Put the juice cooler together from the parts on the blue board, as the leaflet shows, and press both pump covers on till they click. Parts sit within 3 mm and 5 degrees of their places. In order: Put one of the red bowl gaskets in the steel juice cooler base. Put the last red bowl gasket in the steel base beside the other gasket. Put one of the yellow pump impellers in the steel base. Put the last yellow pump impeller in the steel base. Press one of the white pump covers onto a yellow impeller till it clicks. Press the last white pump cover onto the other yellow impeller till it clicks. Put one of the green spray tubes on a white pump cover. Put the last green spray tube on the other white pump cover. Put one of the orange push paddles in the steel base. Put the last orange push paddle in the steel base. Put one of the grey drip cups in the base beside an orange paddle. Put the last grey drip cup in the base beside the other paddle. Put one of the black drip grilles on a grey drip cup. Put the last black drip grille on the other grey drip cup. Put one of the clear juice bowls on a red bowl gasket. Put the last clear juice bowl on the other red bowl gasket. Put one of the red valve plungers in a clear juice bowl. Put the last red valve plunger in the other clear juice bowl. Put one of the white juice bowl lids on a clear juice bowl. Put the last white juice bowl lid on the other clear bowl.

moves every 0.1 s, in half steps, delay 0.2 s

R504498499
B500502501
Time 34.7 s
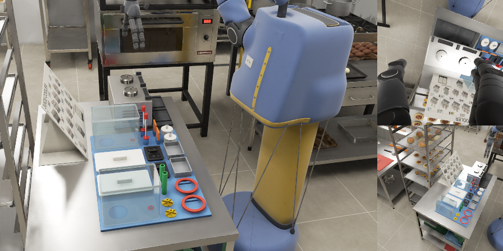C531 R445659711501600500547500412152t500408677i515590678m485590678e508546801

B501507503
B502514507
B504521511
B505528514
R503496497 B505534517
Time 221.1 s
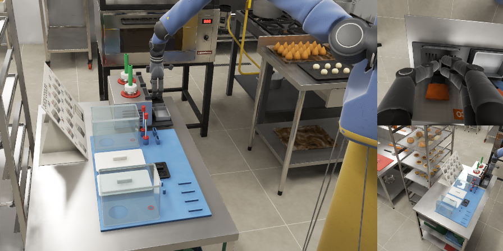C531 R473731713499600501528501404003t500486676i515512678m485511678e554565684

hold
Rt500506497i500495498m500494497
Rt500501500i500499500m500499500
Rt500499500i500501500m500501500
Rt500498500i500503500m500503500
Rt500497500i500504500m500504500
Rt500494500i500506500m500507500
Rt500492500i500507500m500508500
Rt500494500
hold
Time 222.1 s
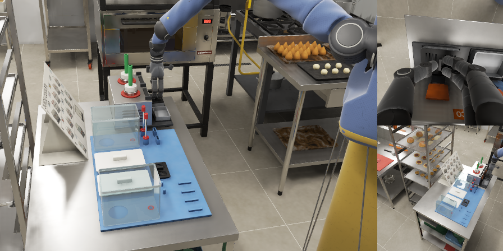C531 R473731713499600501528501404015t500480677i515518678m485518678e554565684

hold
R504490499i500501500
R504470499
R504452490
R510440468
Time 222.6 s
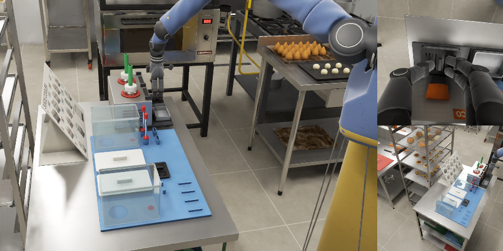C531 R473729713499600501528501404024t500476677i515522678m485522678e555563685

R519442442
R525454420
R526468401
R525478397
R523484396
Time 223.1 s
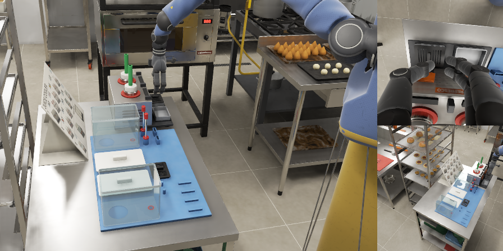C531 R477716699498600502528502404024t500476677i515522678m485522678e561550683

R523486396499502499500
R522488394
R519490391
R515492393
R513496391
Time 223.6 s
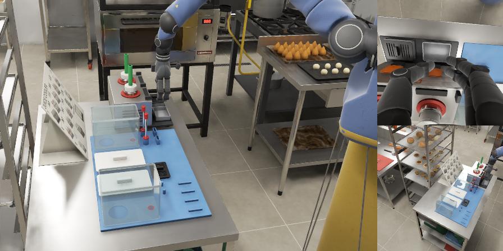C531 R482713670498600502527502404024t500476677i515522678m485522678e562545681

R511502391
R509504393499500499500
R508506394
R509510393499502499500
R508512394
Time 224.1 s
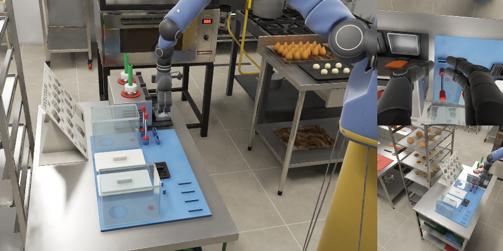C531 R485713641499600502527502404024t500476677i515522678m485522678e555550677

R509512393e455558483
R506514393
R508514394
R508516394
R509518395
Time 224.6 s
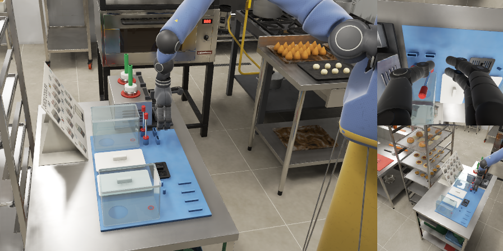C531 R485717612499600501526501403024t500476677i515522678m485522678e544563672

R509522395
R508524397
R506524407
R508526425
R506528449
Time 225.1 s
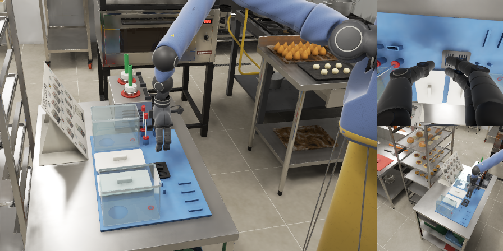C531 R486724584500600501526501403024t500476677i515523678m485522678e532585665

R504528476
R504524493
R504512501
hold
hold
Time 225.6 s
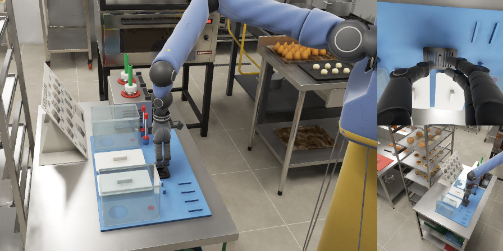C531 R487732574500600501526501403024t500476677i515523678m485522678e528595661

hold
hold
hold
R503496503
hold
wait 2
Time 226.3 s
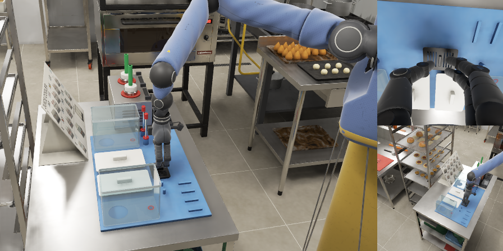C531 R487731575499600501526501403024t500476677i515523678m485522678e528595661

R501510501500502500500t500502500i500499500m500498500
R501524501t500505498i500496499m500495498
R503528500t500503499i500498499m500498499
R503522500499500501500t500500501i500499500
R504512501t500499501m500501501
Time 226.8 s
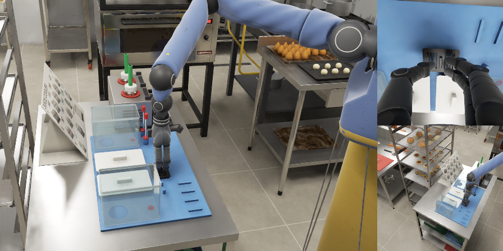C531 R486736575500600501525501403018t500479676i515520677m485519677e527597660

Rm500501501
hold
Rt500505500i500497500m500496500
Ri500496500m500495500
Rt500505500i500496500m500495500
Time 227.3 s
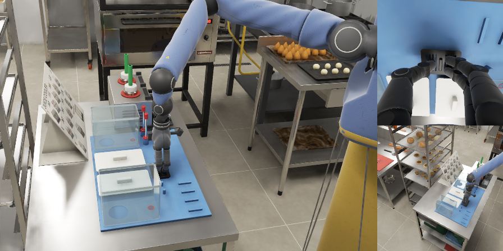C531 R487738575499600500525501403018t500479677i515520678m485520678e527598660

Rt500505500i500496500m500495500
Rt500505500i500496500m500495500
R503496500t500505500i500496500m500495500
Rt500500499i500496501m500500499
Rt500505498i500498499m500496498
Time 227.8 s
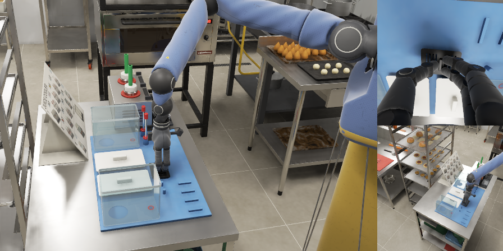C531 R486738575499600501525501403005t500486677i515515678m485513679e527598660

Rt500509496i500495497m500493497
Rt500513494i500493496m500490496
Rt500512495
R503492500i500492497
R503476500
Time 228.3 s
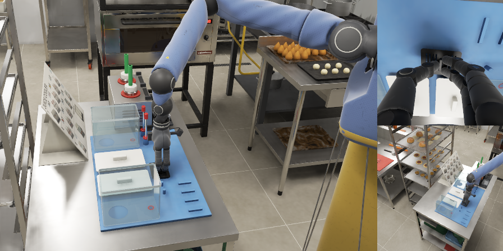C531 R486738575499600500525501403003t500488676i515514678m485513678e527598660

R503460506
R503454525
R501456550
R501460578
R501462598e539416531
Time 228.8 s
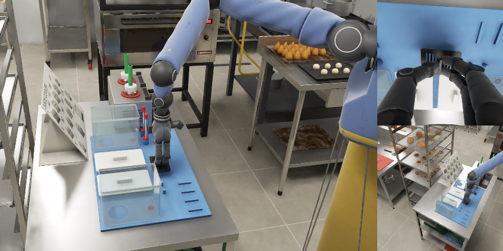C531 R486729580499600501525501403003t500488676i515514678m485513678e530587663

R501464609
R502466607
R505468610
R506468609
R508470610
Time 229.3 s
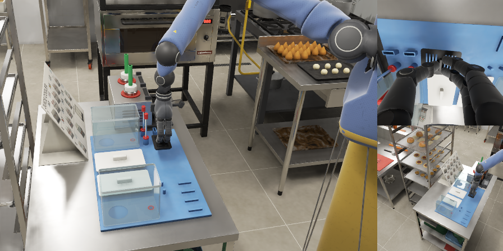C531 R487721608499600501525501403003t500488676i515514678m485513678e543563671

R511470610
R515472609
R515474612
R512478609
R509482612
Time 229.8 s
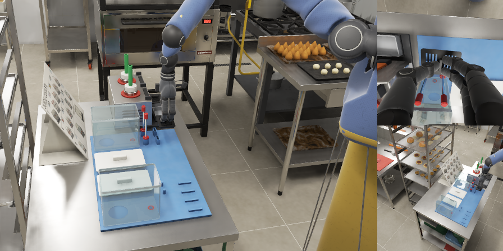C531 R490714638499600500525501403003t500488676i515514678m485513678e557547677

R501492612
R491504610
R478516606501500499500
R468526596
R466536576
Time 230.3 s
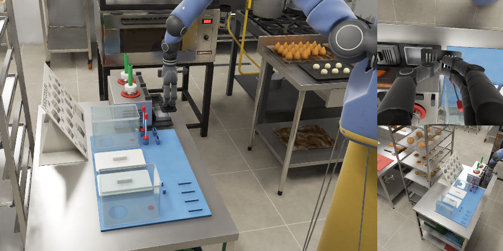C531 R489714668500600500525500403003t500488676i515514678m485513678e563544680

R470540555
R483540528
R497534508
R503516497
R504502496
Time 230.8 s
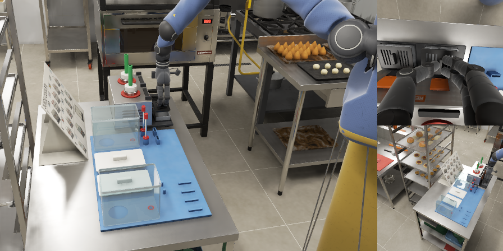C531 R482725681500600500525500403003t500488676i515514678m485513678e557553681

hold
hold
hold
hold
R501498499
hold
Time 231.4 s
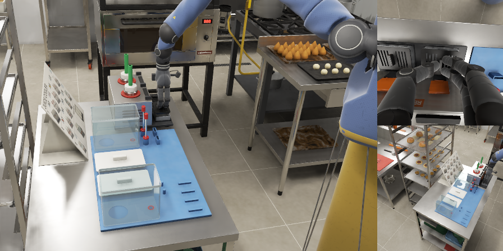C531 R482726681500600501525501403003t500488676i515514678m485513678e556553680

R501498499
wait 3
R501498499500498500500
R501500499497494500500
R503502500497492500500
R503504500
R501504499
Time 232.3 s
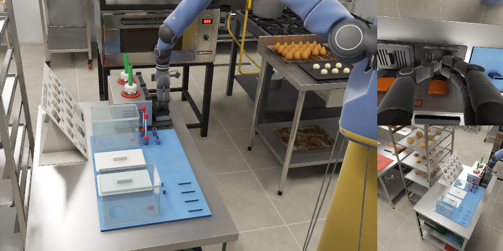C531 R482727681500600499528500404003t500488676i515514678m485513678e556554680

R501504499
R501502499
R503502500
R503502500t500510496i500491496m500491497
R503502500
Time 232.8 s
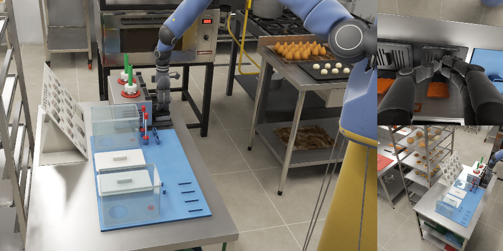C531 R482729681500600499529499404003t500488676i515514678m485513678e555555680

R501502499
R501502499
R503504500
R503504500
hold
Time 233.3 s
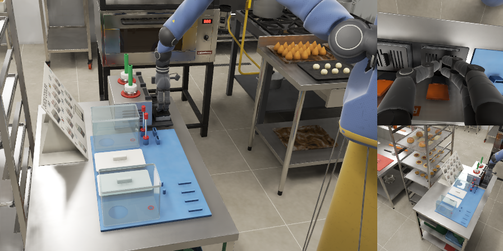C531 R482730681500600499529499404003t500487676i515513677m485513678e554556680

R503496500
hold
hold
R501498499
hold
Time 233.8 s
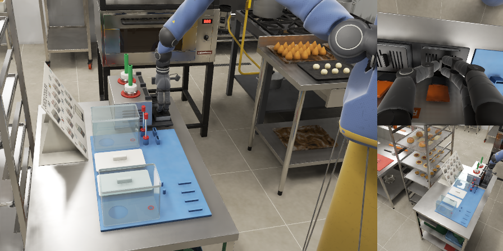C531 R482731681500600499529499404003t500487676i515513677m485513678e554556680

hold
Rt500509496i500492497m500492497
Rt500504499i500497499m500496499
Rt500499500i500501500m500501500
Rt500498500i500502500m500502500
Rt500497500i500503500m500503500
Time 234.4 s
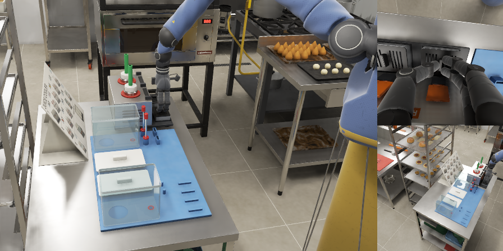C531 R482731681500600499529499404006t500486677i515515678m485514678e554556680

Rt500496500i500504500m500504500
Rt500491500i500508500m500508500
Ri500505500
hold
hold
hold
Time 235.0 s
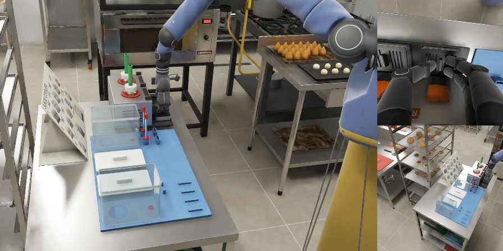C531 R482731681500600499529499404022t500477677i515522678m485522678e554556680

R503482500
R503462500
R503442494500494500500
R503432486500484500500t500499500i500502501m500501500
R502430476500474500500t500491500i500509501m500509500
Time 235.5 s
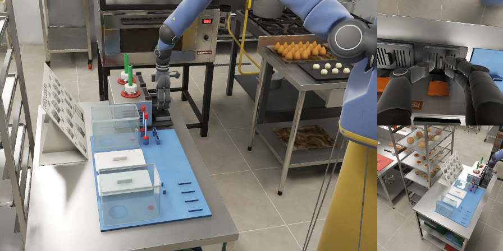C531 R482724680500600499531499405024t500476677i515522678m485523678e557551680

R499430467500466500500t500498500i500502500m500501500
R499434459501464499500t500493500i500508500m500507500
R498436452501464499500t500496500i500503500m500503500
R492438446500462500500t500491500i500510500m500510500
R488442445500462500500t500495500i500504500m500504500
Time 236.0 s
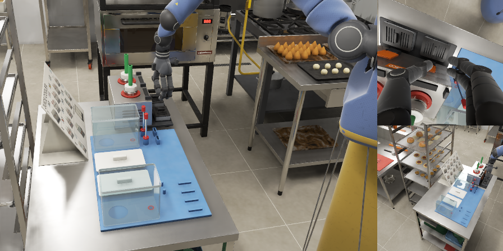C531 R482706671500600500557500418039t500468677i515530678m485530678e561537674

R485448442499464499500t500493500i500508500m500508500
R479450442499464499500t500498500i500501500m500501500
R471456445500464500500t500492500i500509500m500509500
R468462445500464500500t500497500i500503500m500503500
R462470445500464500500t500492500i500509500m500509500
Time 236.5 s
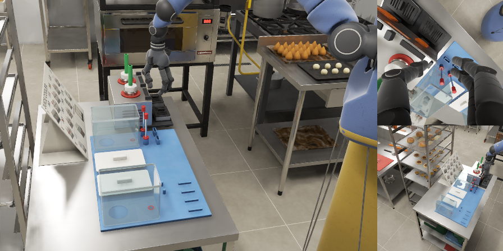C531 R476693656500600501582500443055t500460677i515538678m485538679e560528664

R457476445500464500500t500498500i500501500m500501500
R452484446500464500500t500492500i500509500m500509500
R447488446499462501500t500499500i500502500m500502500
R442494447499462501500t500492500i500509500m500509500
R440502450500464503500t500485500i500515500m500515500
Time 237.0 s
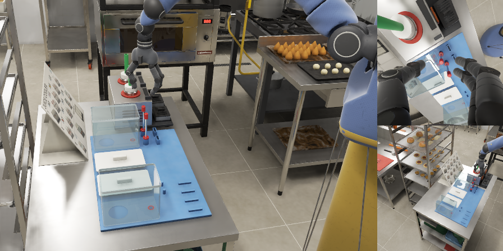C531 R462688641500600501597500475073t500452677i515547679m485547679e551528652

R437510450501464501500t500477500i500523500m500523500
R438514451501464501500t500476499i500526499m500526499
R442518456500464503500t500474499i500524499m500521499
R449522463499464501500t500476498i500525497m500520498
R458524471499472501500t500475492i500526491m500527491
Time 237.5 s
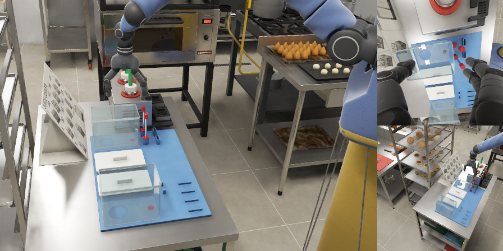C531 R444692628500600501600500510134t500421677i515578679m485577679e538536638

R468528479500482503500t500476486i500527485m500530485
R482532487500490503500t500479485i500525485m500528484
R494530494t500484487
R503520500t500492493
Rt500496496i500502498
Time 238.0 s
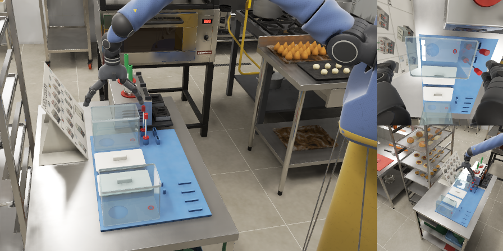C531 R436701623500600501597500526152t500385660i515616662m485616662e530544632

hold
hold
hold
hold
R504498501
R506496503
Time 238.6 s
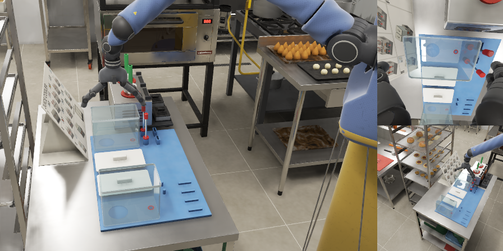C531 R436701623499600501597500525152t500381656i515618660m485618660e530545633

hold
hold
hold
R504510499497500500500t500504505i500495503m500495503
R503524497t500504503i500496502m500497502
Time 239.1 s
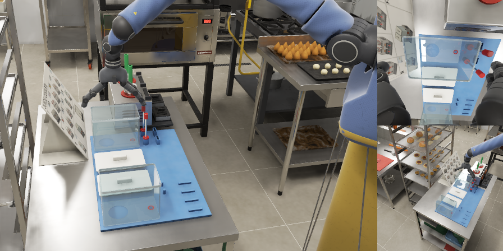C531 R436701623499600501597500525152t500381656i515618660m485618660e530545633

R503532500497500500500t500502502m500497501
R503532500t500505503i500497502m500497501
R503528500t500511507i500492505m500493504
R503518500t500501501i500497502m500499501
R504508499t500496498i500502499m500501499
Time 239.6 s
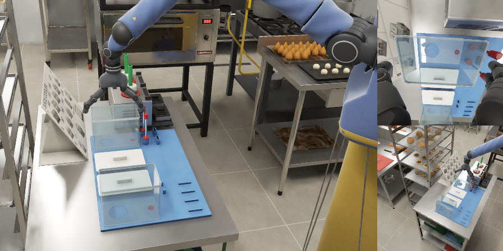C531 R436709623500600499597500525152t500387661i515613663m485613663e528551635

Ri500504497
hold
R504496501t500503503i500497502m500496503
Rt500512510i500488509m500488510
Rt500512510m500488509
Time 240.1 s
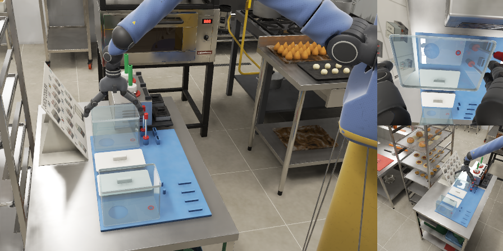C531 R436711622500600499597501525152t500386661i515613663m485612663e527552635

Rt500507505i500498501m500498501
Rt500506503i500495502m500493503
Rt500512506i500490505m500488506
Rt500518509i500484508m500482509
Rt500524510i500480509m500478510
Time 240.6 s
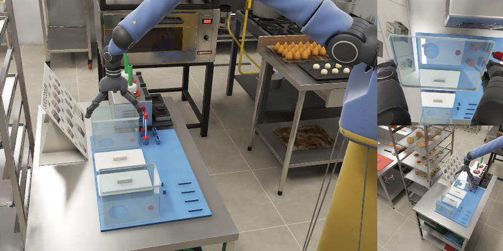C531 R436711622499600499597501525152t500394668i515607667m485607668e528552635

Rt500525511i500480509m500478510
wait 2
R503476500
R503452500
R503420503
R504394504
